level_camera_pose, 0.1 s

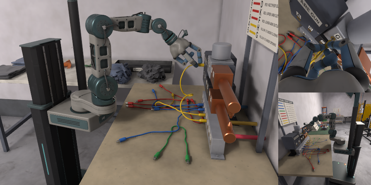R 269 324 1142, 70 72 -4, -5 0 -100, 0, tips 0 -11 157, 25 0 157, 0 7 155, 23 0 98. Base. Camera 601, -1 38 93, 100 2 0
R567581536570572496495500400000t500500500i500500500m500500500r500500500 B500500500

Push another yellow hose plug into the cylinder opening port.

R568582535570572496495500400000t500516491i497500499m500484490r500500501
